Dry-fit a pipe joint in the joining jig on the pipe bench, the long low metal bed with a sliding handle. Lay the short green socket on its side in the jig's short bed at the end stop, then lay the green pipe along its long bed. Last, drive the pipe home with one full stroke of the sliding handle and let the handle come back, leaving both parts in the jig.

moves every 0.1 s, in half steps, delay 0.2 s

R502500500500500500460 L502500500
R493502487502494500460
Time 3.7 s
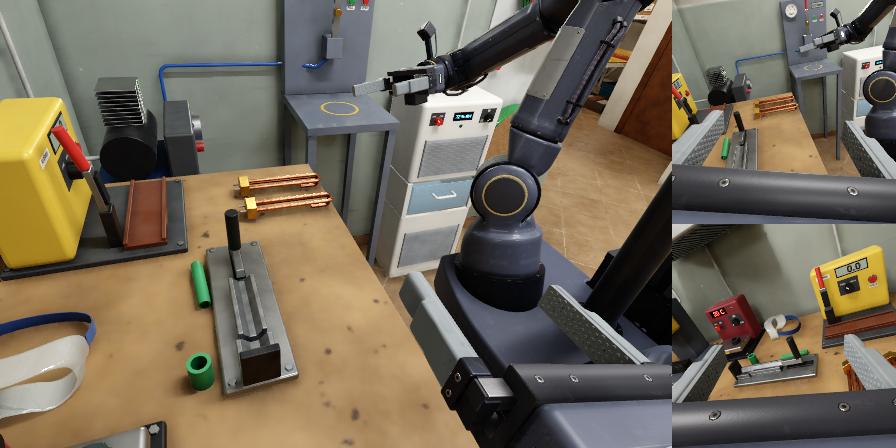C536 R524558430418507443447530579110e605505412 L533550297477511597595523520110e614512263

R480508464506486501460
R463516438512478503500
R453522421516472502500
R448526409518466502462
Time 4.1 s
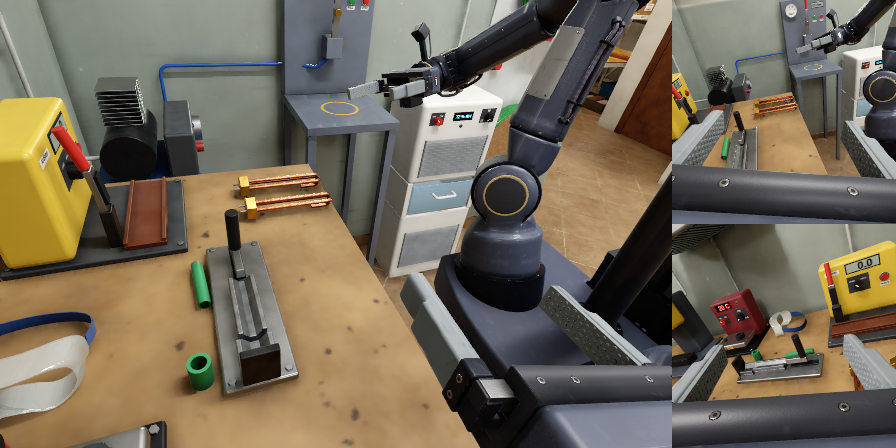C536 R521559425422508438442527577102e604505413 L533550297477511597595523520110e614512262

R448526409518466502500
R446526407519466504500
R445526405519464504500
R448526407518464502500
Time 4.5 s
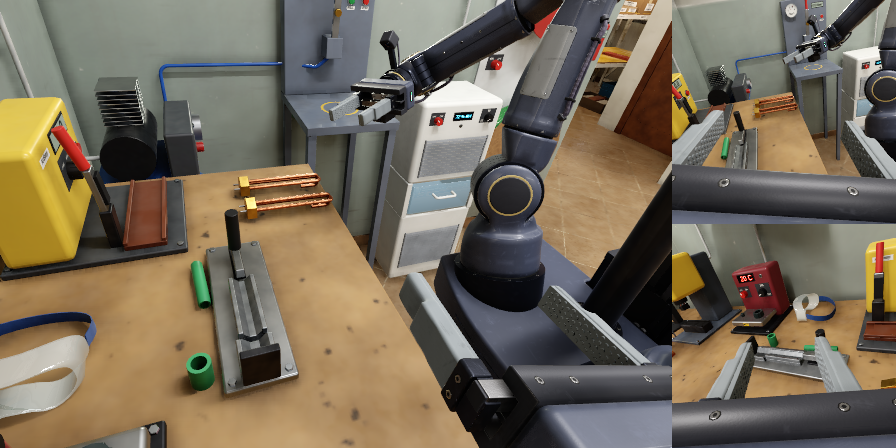C536 R510564407438516423425517564056e599505418 L533550297477511597595523520110e614512262

R448526409518466502500
R446528409519466504500
R448532411519466504500
R448536409520464502500 L502498502
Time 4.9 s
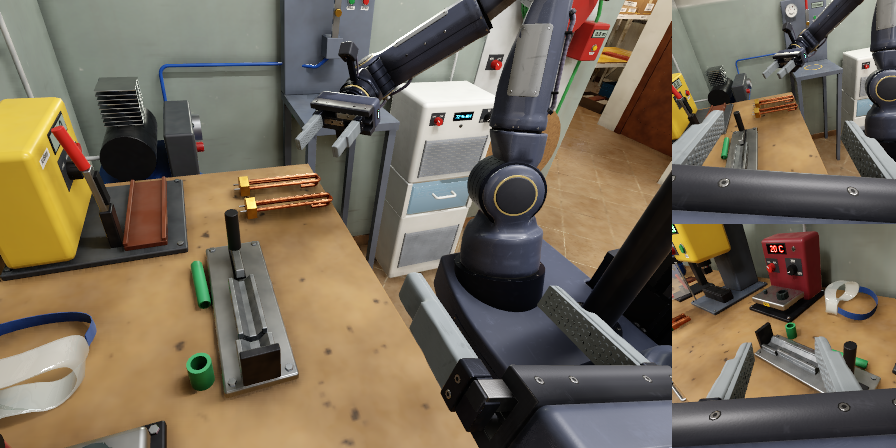C536 R499570387459526413411508544056e584506424 L533550297477511597595523520110e614512263

R448536413518466502500
R448538413519466504500
R451540417519466504500
R451544419519466504500
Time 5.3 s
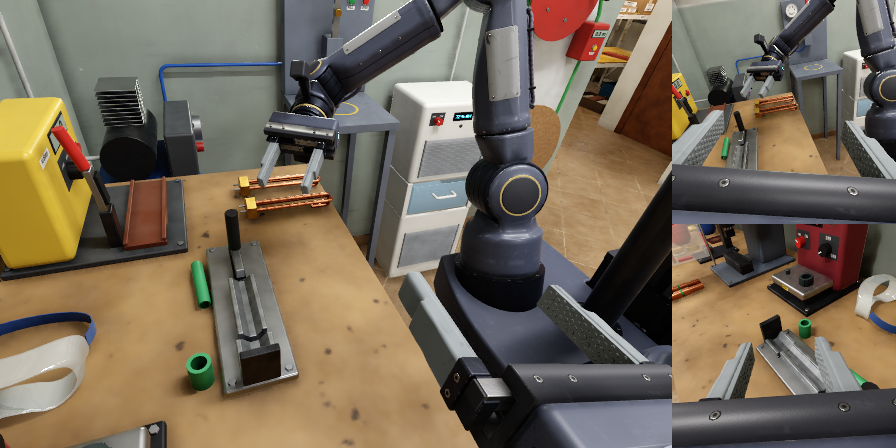C536 R487577368482538409402502521056e564509424 L533550297477511597595523520110e614512263

R449548419519464504500
R451550421518466502500
R453552423520466502500
R454554427519468504500
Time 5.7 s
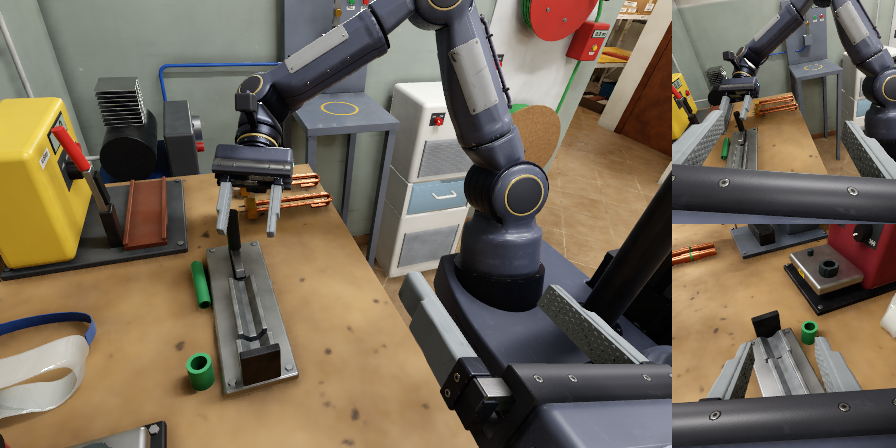C536 R477587351504550413400499495056e543516417 L533550297477511597595523520110e614512263

R456554430519468504500
R461550438514472502500
R471536455512478503500
R483522474506488503500
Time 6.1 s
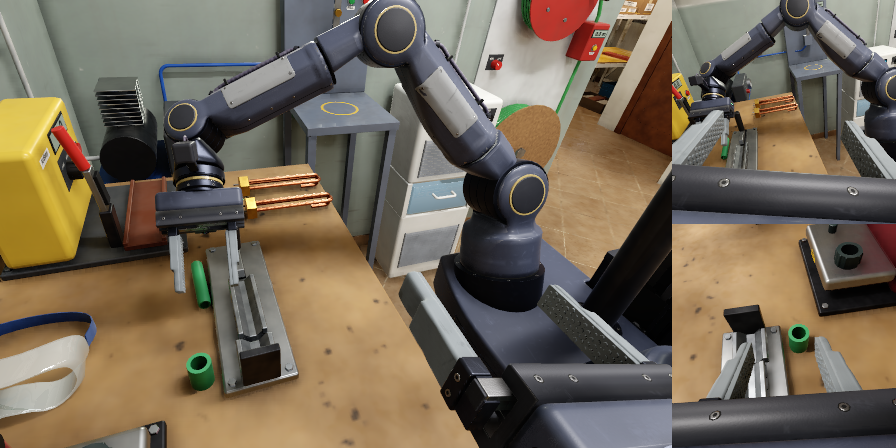C536 R467598336523561424404500471056e524528403 L533550297477511597595523520110e614512263

R495508490502496502500
hold
R502496502500500500500
hold
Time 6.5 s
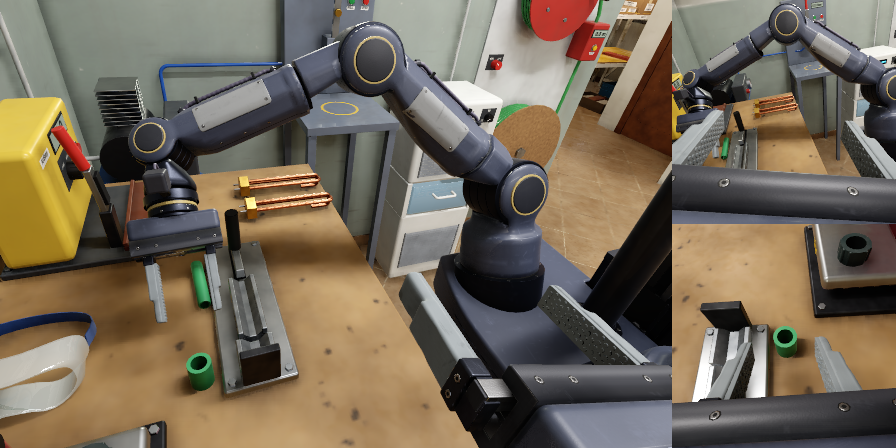C536 R464603331528564429407500463056e517536395 L533550297477511597595523520110e614512263

hold
R504508496
R507522489
R510538481
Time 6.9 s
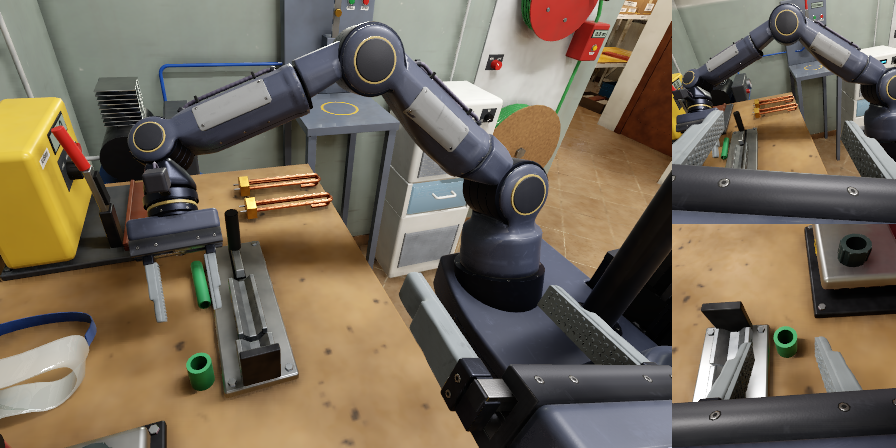C536 R464603331528564429407500463056e517536395 L533550297477511597595523520110e614512263

R511548475
R511550475
R510542479
R508532485
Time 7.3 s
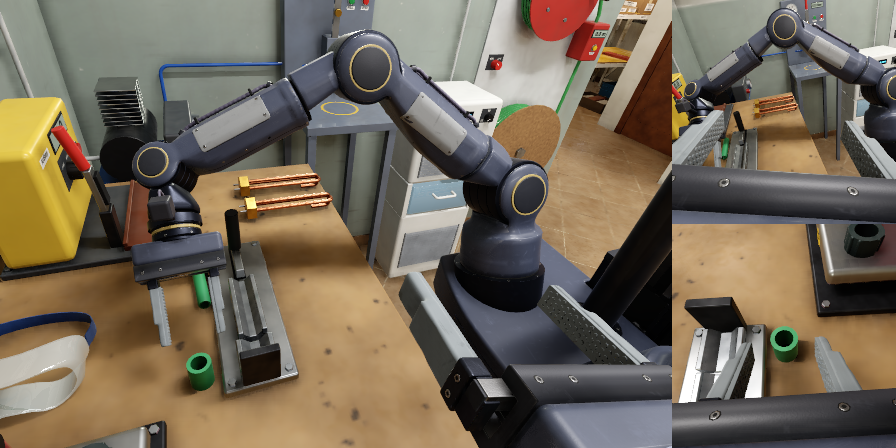C536 R465611327528564429407500463056e515538394 L533550297477511597595523520110e614512263

R507524487
R505516491
hold
R502500500
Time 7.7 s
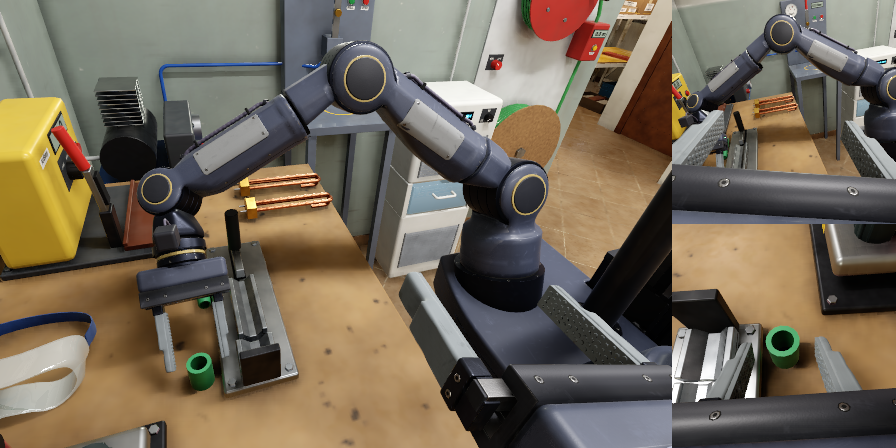C536 R467618323528564429407500463056e513541392 L533550297477511597595523520110e614512263

R502498502500500500466
hold
hold
hold
hold
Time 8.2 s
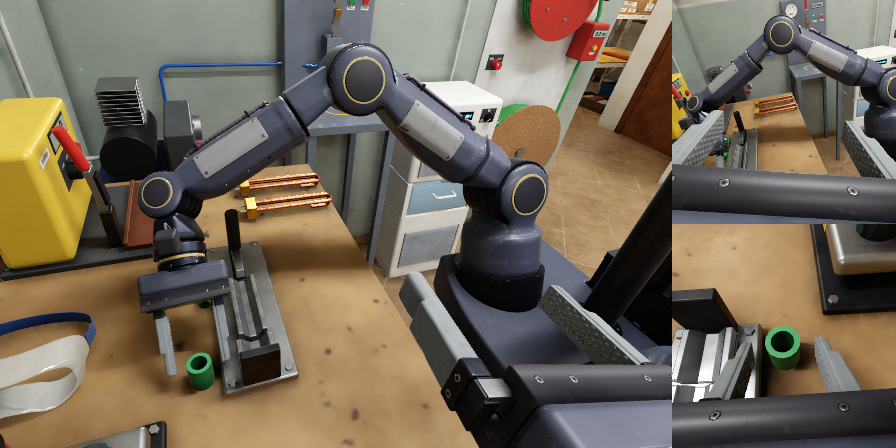C536 R467618323528564429407500463051e513542391 L533550297477511597595523520110e614512263

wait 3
R502500502500500500490
hold
hold
R504498502
hold
hold
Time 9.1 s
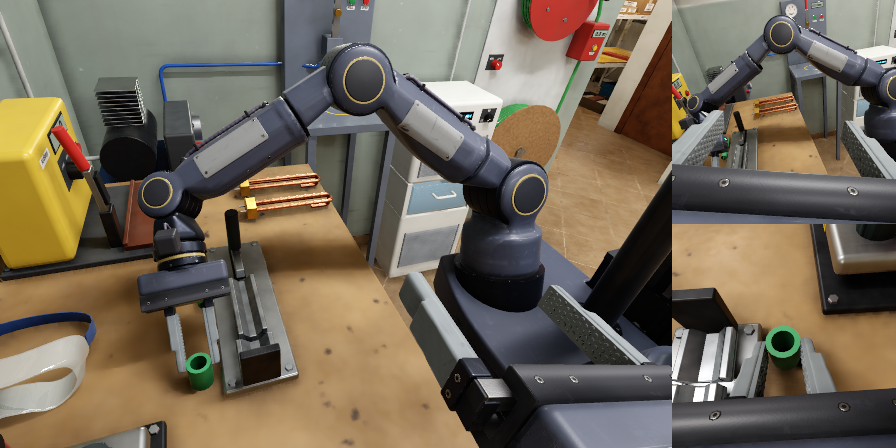C536 R467618323528564429407500463030e513542391 L533550297477511597595523520110e614512263

hold
hold
R502480502498498502500
R502464502497494506500
R504464502496486515500
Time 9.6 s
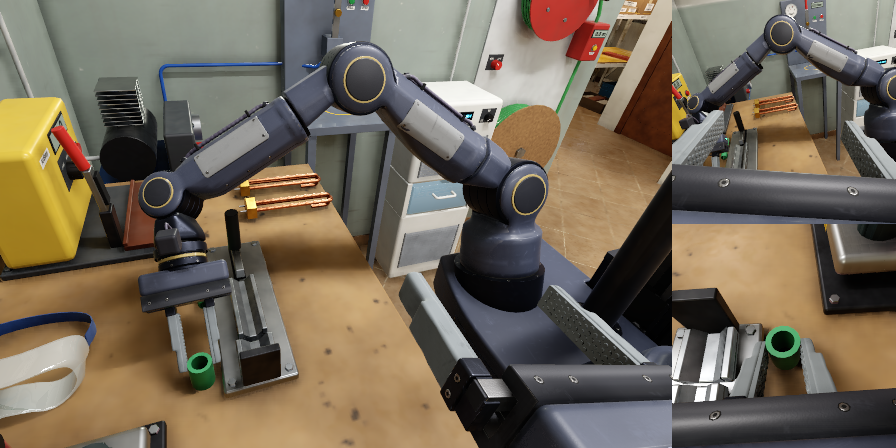C536 R467618323529564429407501463030e513542391 L533550297477511597595523520110e614512263

R504476502492478521500
R504482502491472525500
R502484504491472525500
R504484504489472527500
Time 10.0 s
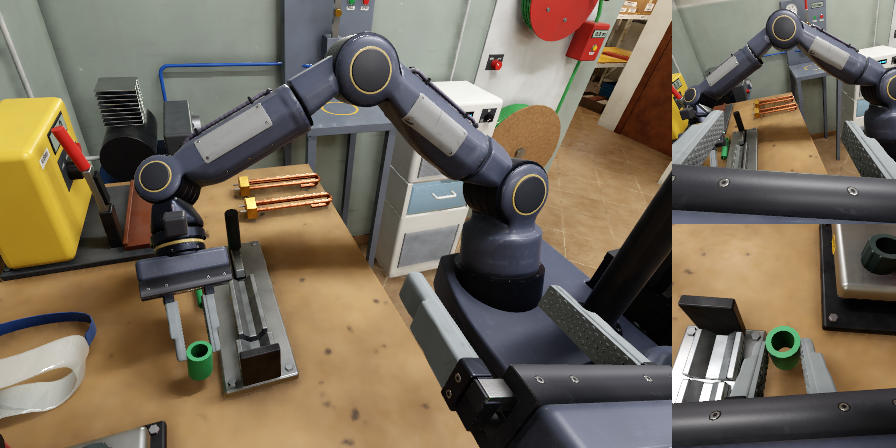C536 R467612323529565429412488453030e515539392 L533550297477511597595523520110e614512263

R504484504489472525500
R504484502491472527500
R504482502491472527500
R506482501491472527500
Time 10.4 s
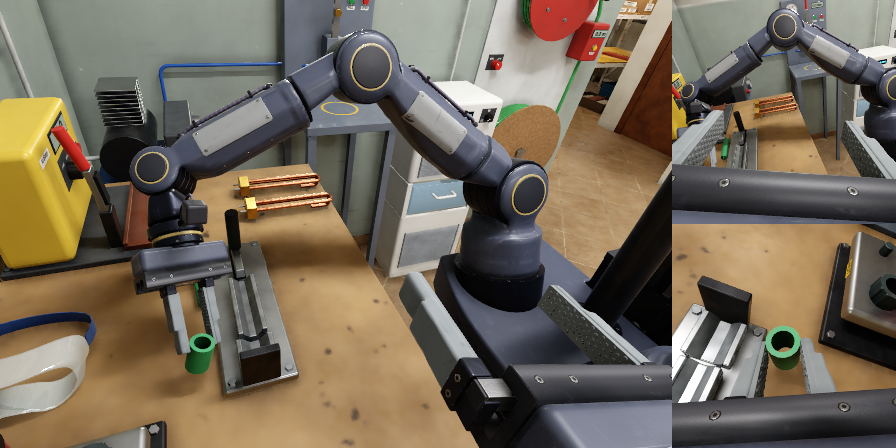C536 R468609324531565431428469438030e515539394 L533550297477511597595523520110e614512263

R504482504489470525500
R504484502491472525500
R504484504491472527500
R506484503489472527500
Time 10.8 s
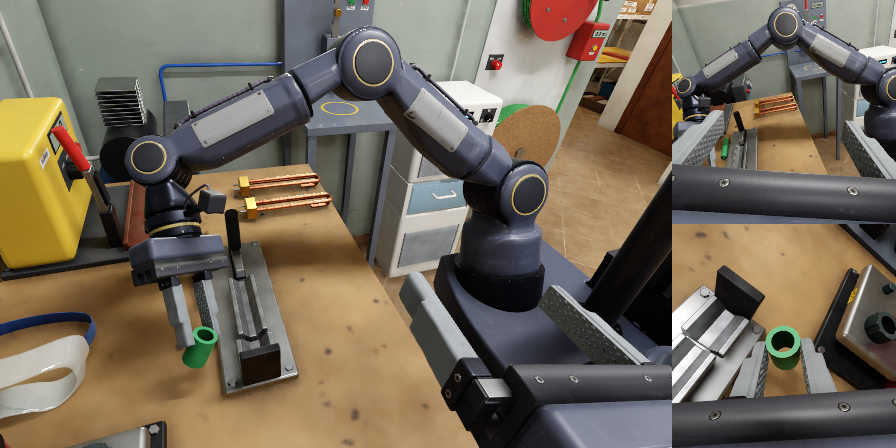C536 R468606324533566433449452428030e515538395 L533550297477511597595523520110e614512263

R508484503489472525500
R509486505491472525500
R509484505491472527500
R511486505491472527500
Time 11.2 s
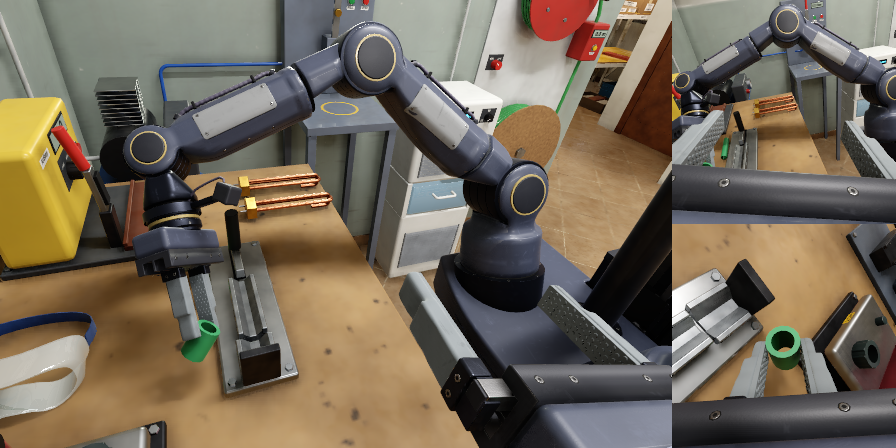C536 R469603324533568435475440424030e516537396 L533550297477511597595523520110e614512263

R511488505491472527500
R513490505491472525500
R513490507491472525500
R515490506489472525500
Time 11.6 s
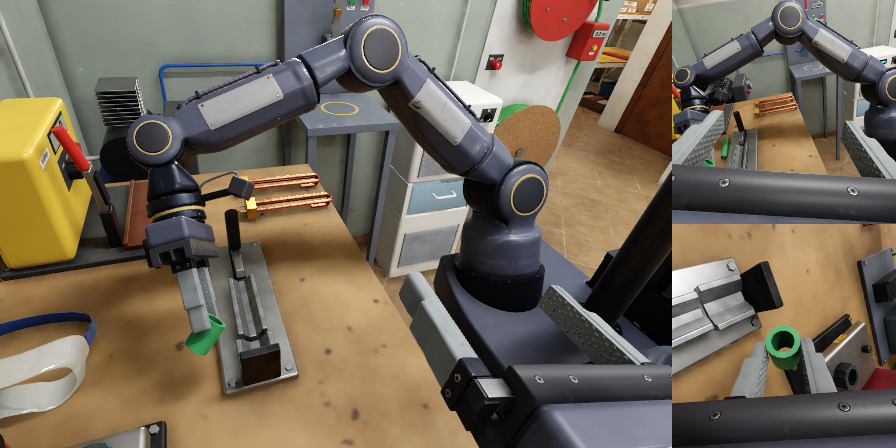C536 R471600325533570437503432426030e517535397 L533550297477511597595523520110e614512263

R515492506489472527500
R517494506491472527500
R517496506491472525500
R517498506491472525500
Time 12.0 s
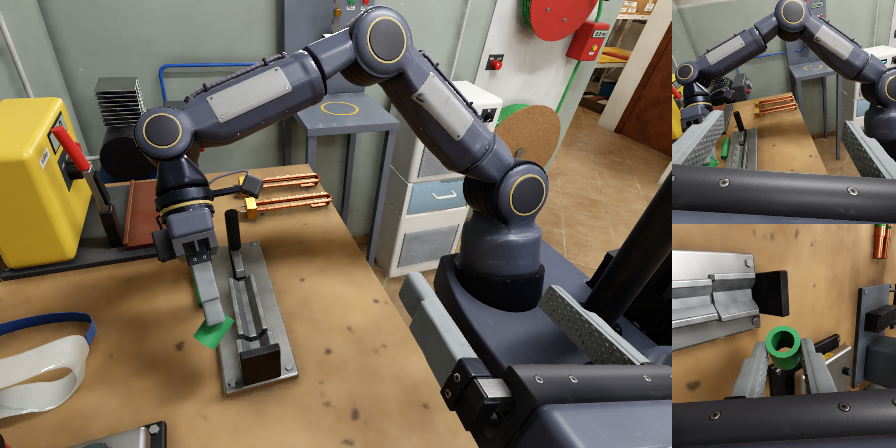C536 R474599326532572438530430435030e519533400 L533550297477511597595523520110e614512263

R515498508491472527500
R515498508491472527500
R515500506491472525500
R515502506489472525500
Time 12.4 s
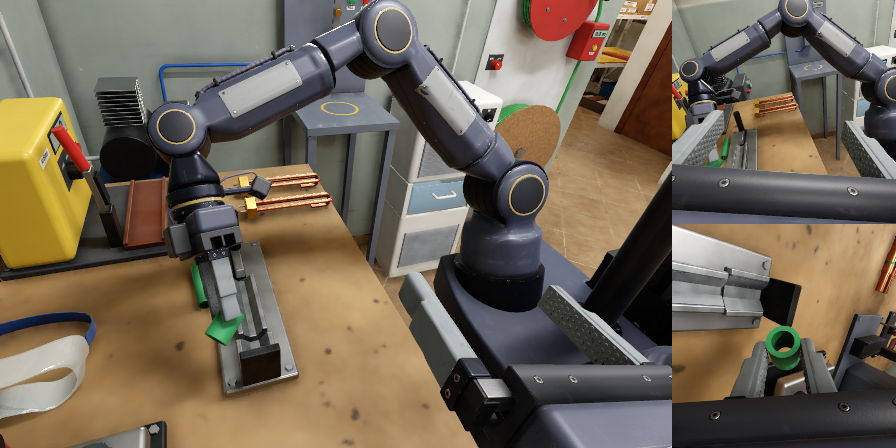C536 R477599327531574440555435448030e521531403 L533550297477511597595523520110e614512263

R517502506489472525500
R515504506491472527500
R515504506491472527500
R515506504491472527500
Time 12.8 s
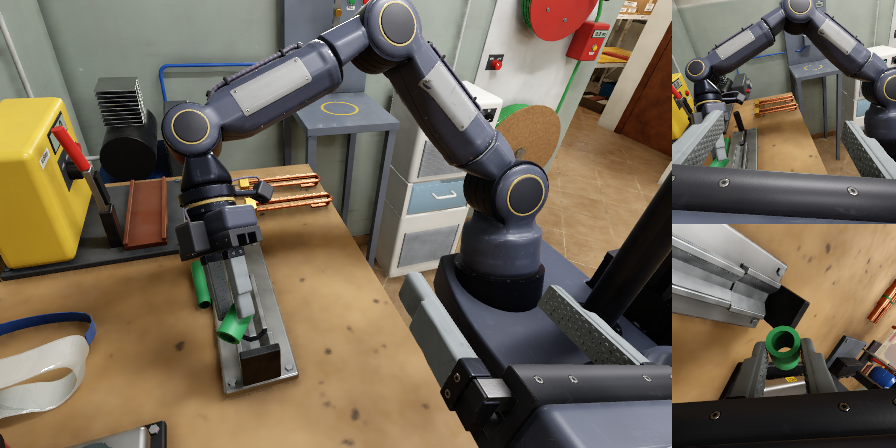C536 R480599328529575440575443466030e523529406 L533550297477511597595523520110e614512263

R513508507491472525500
R513510505489472527500
R511510505489472527500
R508510503491472527500
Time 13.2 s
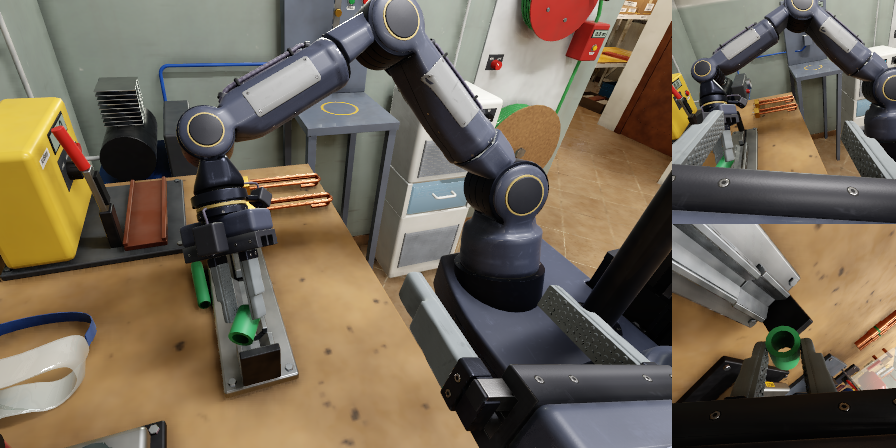C536 R482601329527576441590458487030e524528409 L533550297477511597595523520110e614512263

R506512503491472525500
R506514503491472525500
R506514503491472527500
R506512501491472527500
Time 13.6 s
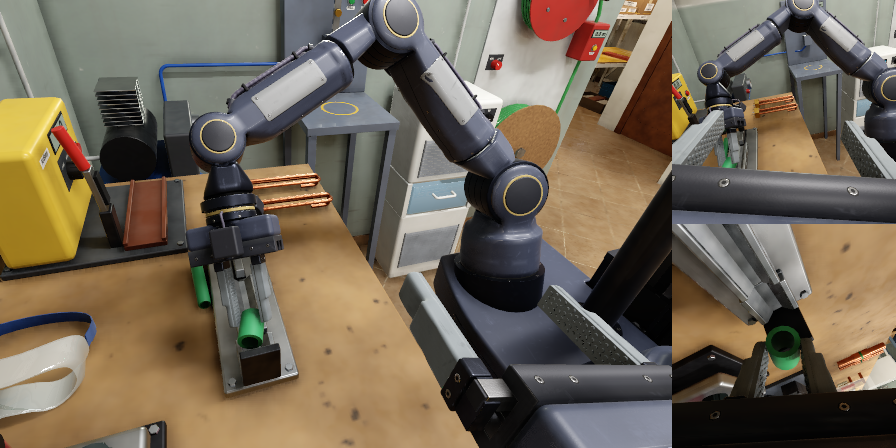C536 R483604330524577440597476508030e524529412 L533550297477511597595523520110e614512263

R504512502491474525500
R502510502492480519500
R502508502494484515500
hold
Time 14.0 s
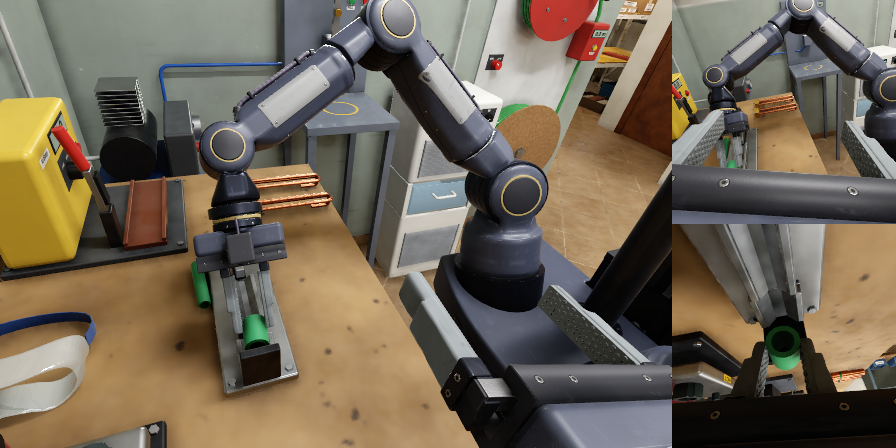C536 R484607330522577440596495528030e524530414 L533550297477511597595523520110e614512263

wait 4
R500498502
hold
hold
R502498500
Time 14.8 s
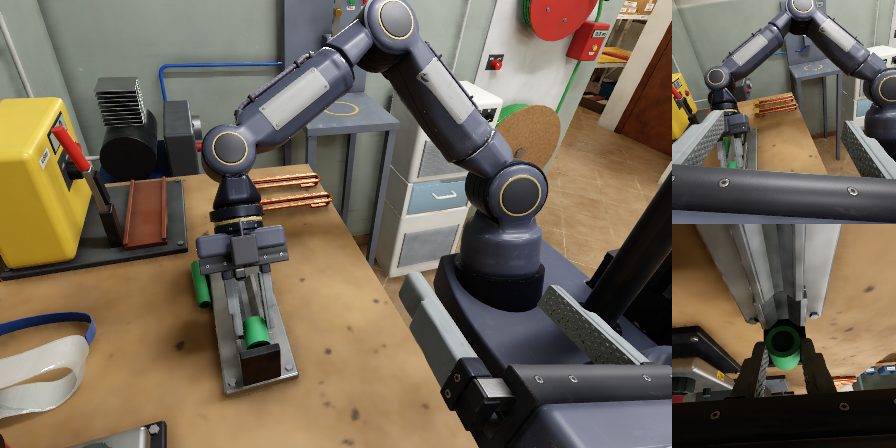C536 R484608330521577439594500533030e523531415 L533550297477511597595523520110e614512263

hold
R502500500
R502514500
R504528500
R504530500
R504522500
R502514500
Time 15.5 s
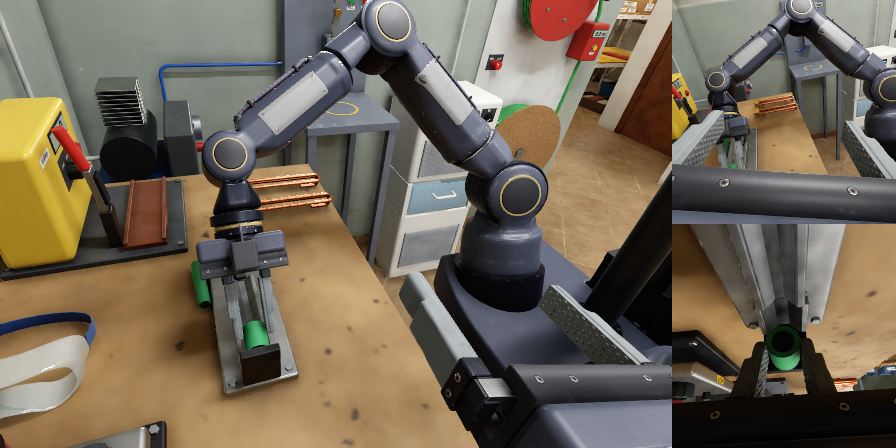C536 R484611330522577439594500533030e522532415 L533550297477511597595523520110e614512263

R502510502500498502515
R502506502500498502513
R502502502500500500500
hold
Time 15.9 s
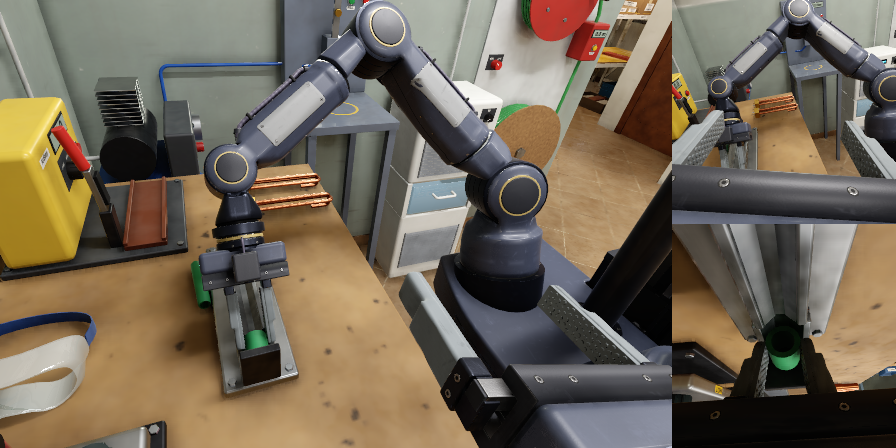C536 R484614330521577439594500533030e521534415 L533550297477511597595523520110e614512263

hold
R502498500
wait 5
R500476502
R500456504500496502500
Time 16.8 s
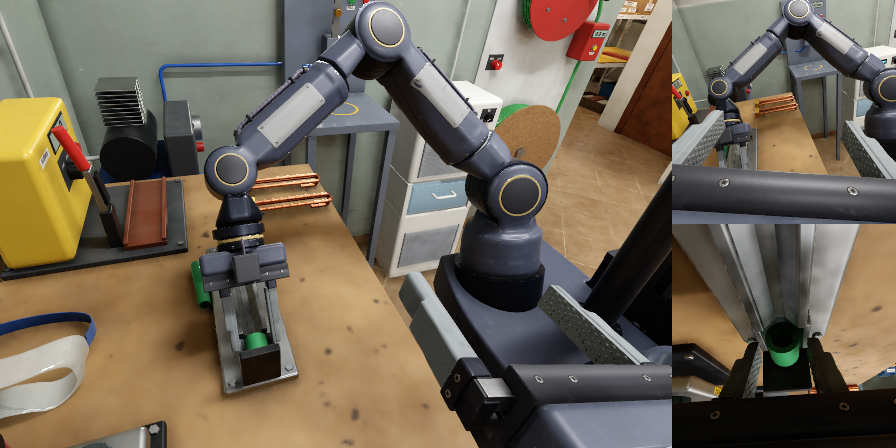C536 R484615330522577440594500533043e521534415 L533550297477511597595523520110e614512263

R499448508503484508500
R495458511505474513500
R493462513508468515500
R493462513508464517500
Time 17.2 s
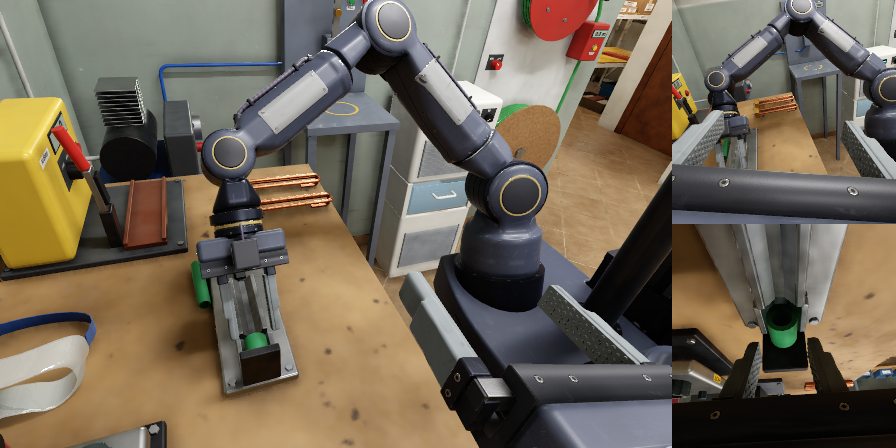C536 R484608331522578441593502538043e523531415 L533550297477511597595523520110e614512263

R492462517508464517500
R488464519508464517540
R484470524506466515540
R481476526506466515540
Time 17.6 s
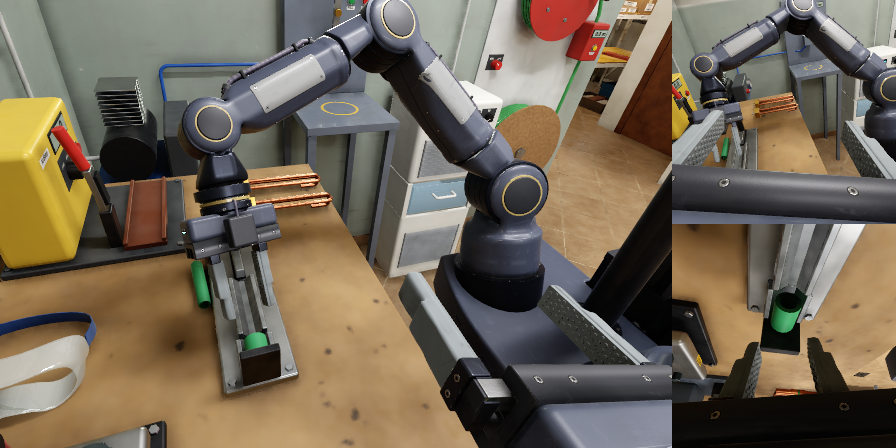C536 R482600333526583451580510559043e523530412 L533550297477511597595523520110e614512263

R475480531508466517540
R473484531508466517540
R473488533508466517540
R473494533508466517533
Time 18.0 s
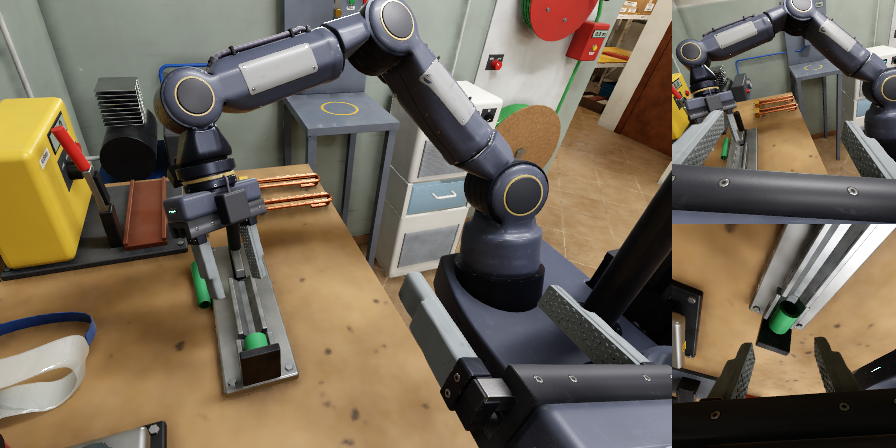C536 R478595339527589462562515577063e522531410 L533550297477511597595523520110e614512263

R472496535508464517500
R472500535508464517500
R470502535508466517500
R469504534508466517500
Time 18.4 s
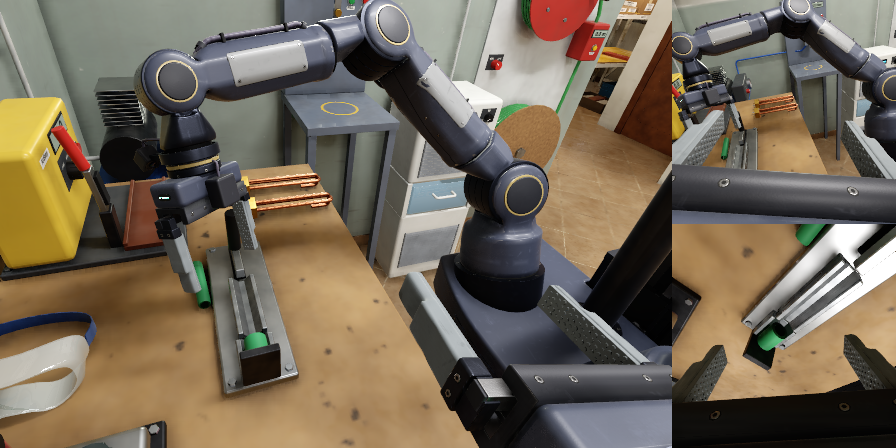C536 R471594345523594474538516591110e520532408 L533550297477511597595523520110e614512263

R469506534508466515500
R471508533508466517500
R469512534506466517500
R471516533506466517500
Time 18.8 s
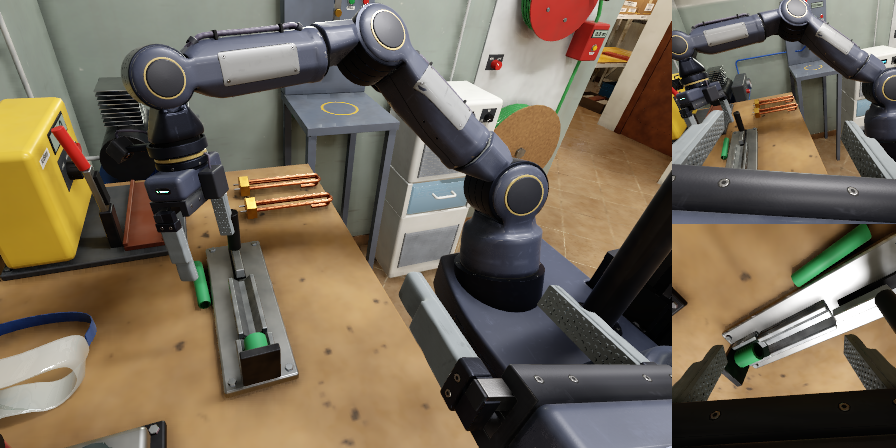C536 R465594352518597484513514598110e519534407 L533550297477511597595523520110e614512263

R473520531508464517500
R475522529508466517500
R477524525508466517500
R479524524508468515500
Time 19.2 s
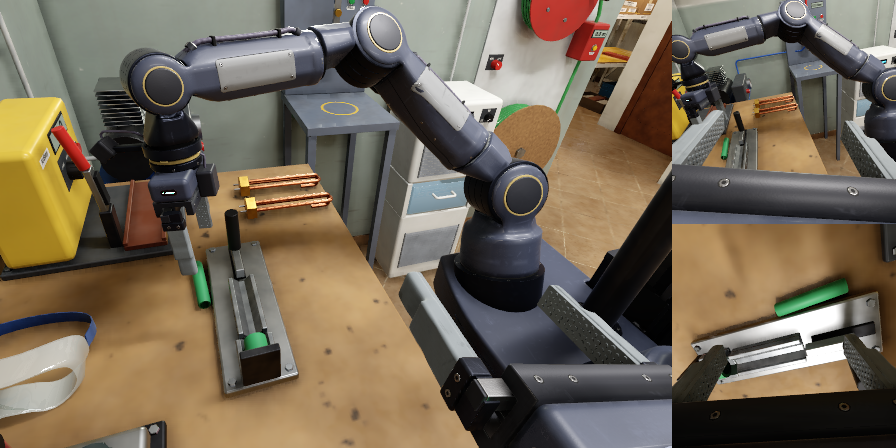C536 R459598359509599492486509599110e518535408 L533550297477511597595523520110e614512263

R484520518505474513500
R489516513503482510500
hold
R498502502
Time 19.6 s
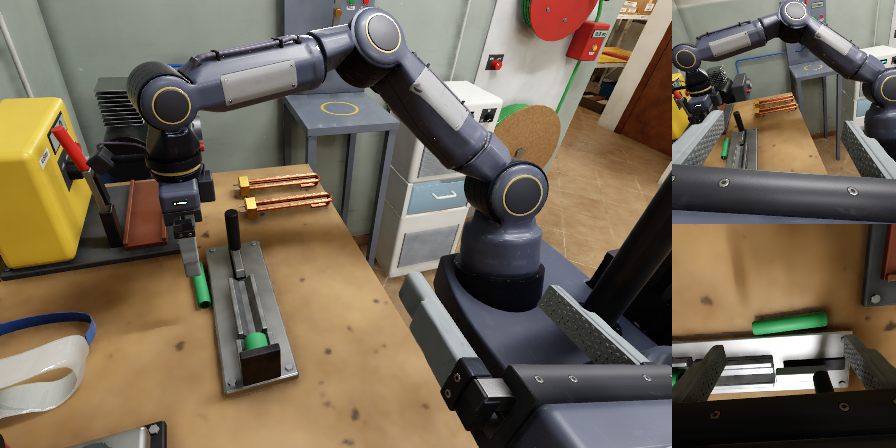C536 R454603364499600498464502593110e518535409 L533550297477511597595523520110e614512263

hold
hold
R504516502
R504534502
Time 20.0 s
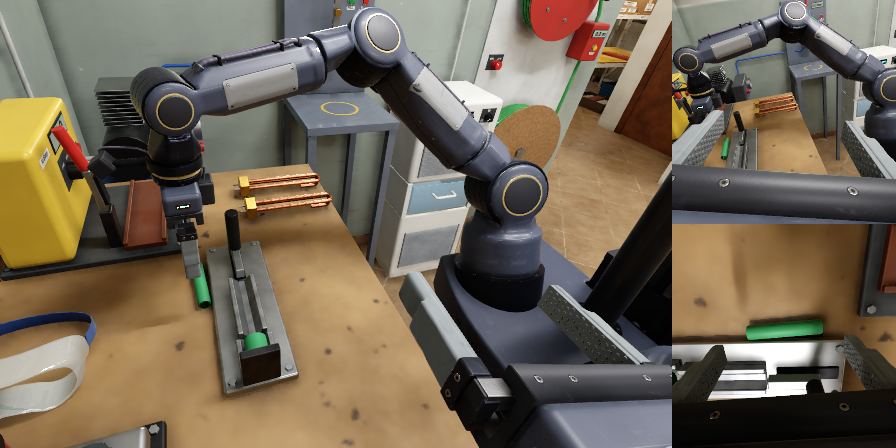C536 R453604364497600498460500592110e518535410 L533550297477511597595523520110e614512263

R504554502
R504562502
R506558501
R504544502
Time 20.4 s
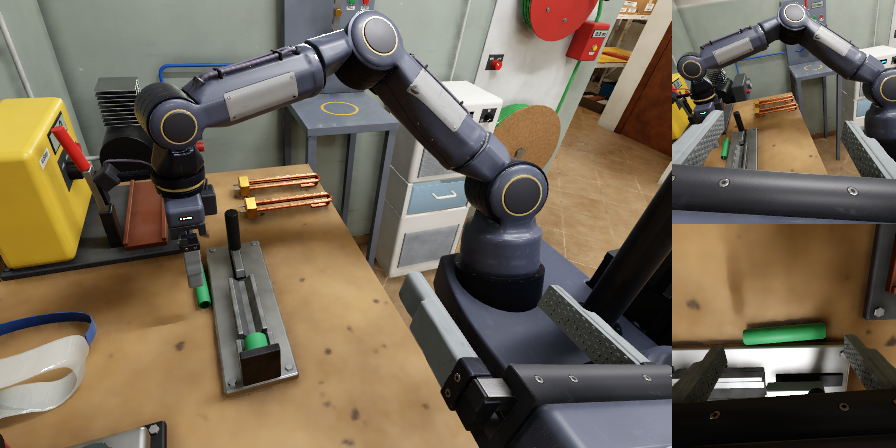C536 R453611364497600498461500592110e517537410 L533550297477511597595523520110e614512263

R504534502
R504526502500498502500
R502514502
hold
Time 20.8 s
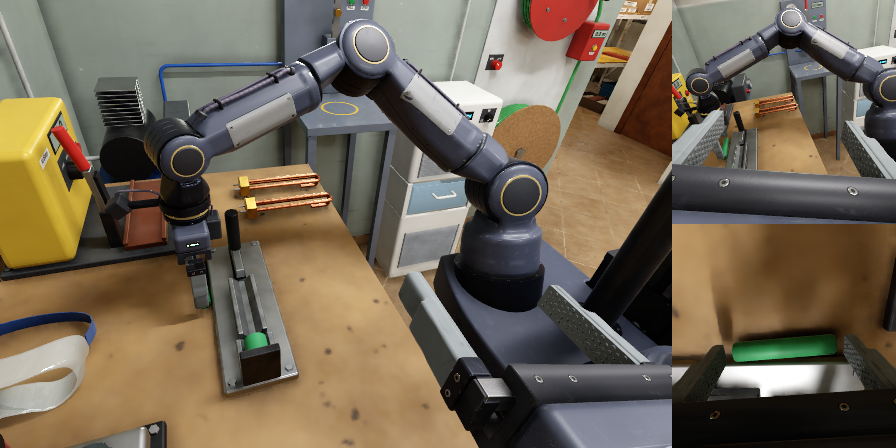C536 R454621364497600498461500592110e515540411 L533550297477511597595523520110e614512263

hold
R502498500500500500482
hold
hold
hold
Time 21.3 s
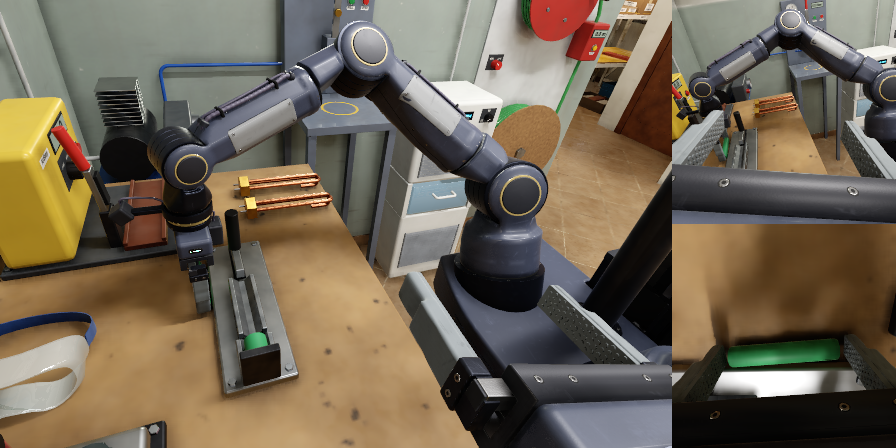C536 R454623365497600499460500592110e515540411 L533550297477511597595523520110e614512263

hold
hold
hold
R502498502500500500490
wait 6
R504476496
R509452487498500502500
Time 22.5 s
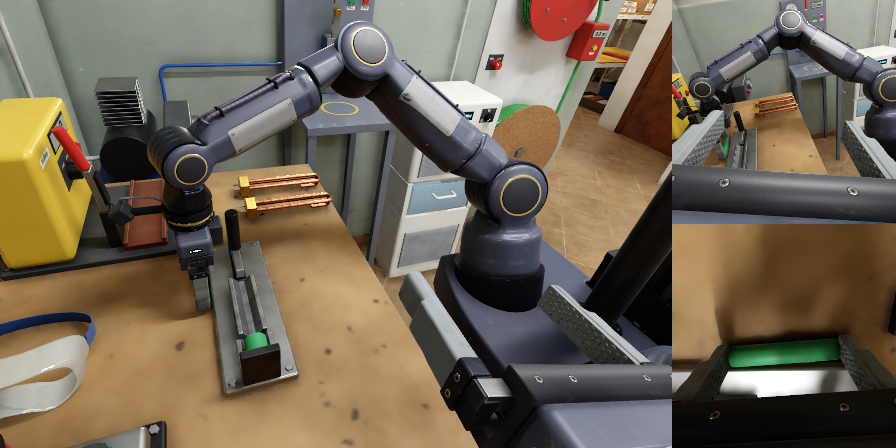C536 R454623365497600499460500592100e515540411 L533550297477511597595523520110e614512263

R518436462497500508500
R530438442495500513500
R540450441492502519500
R541464455490502523500
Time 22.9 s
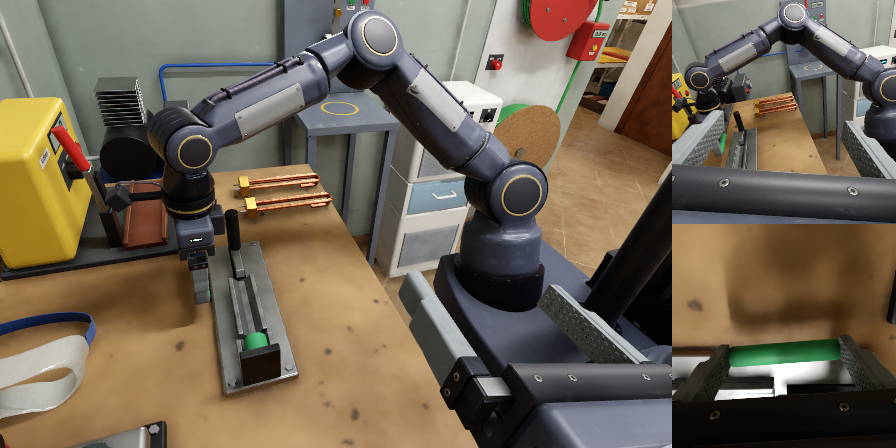C536 R456614359493600497460500592100e518536410 L533550297477511597595523520110e614512263

R539478472489502527500
R534486482487504530500
R533494490487504530500
R535494492487504532500
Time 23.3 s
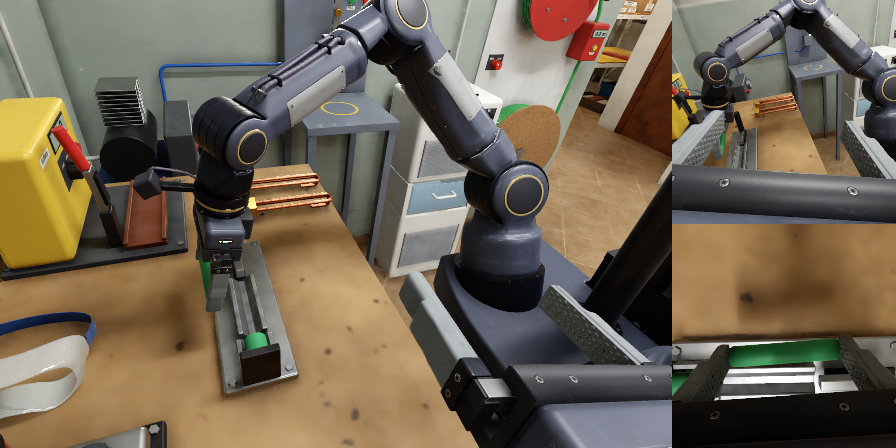C536 R464607351476597491461499592100e527526411 L533550297478511597595523520110e614512263

R536496494487504532500
R534498496487504530500
R532502497489502527500
R530504497489502527500
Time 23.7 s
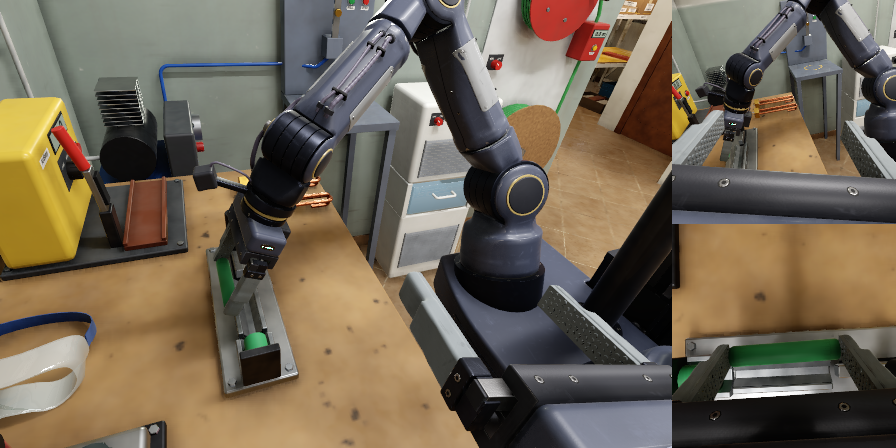C536 R471607349455588483465499594100e537518414 L533550297478511597595523520110e614512263

R524506499490502523500
R516508502494502515500
R506506503497502506500
R502502502
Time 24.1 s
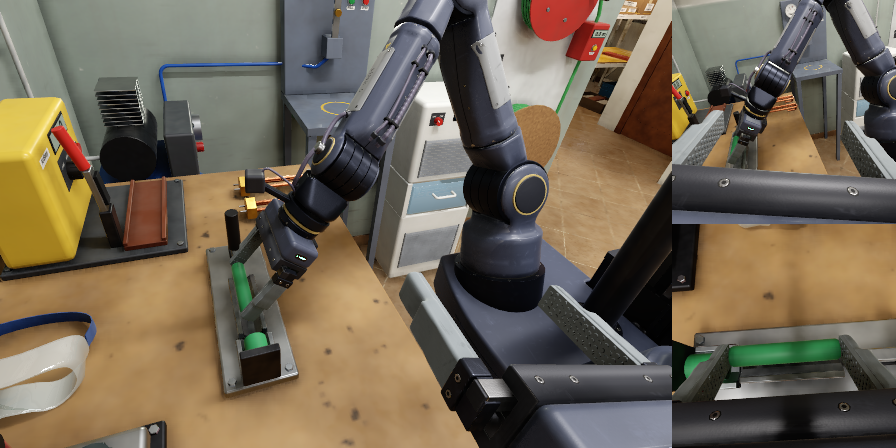C536 R476608348440577478466500594100e545513412 L533550297478511597595523520110e614512263

hold
hold
R502512502
R504528502
R504530502
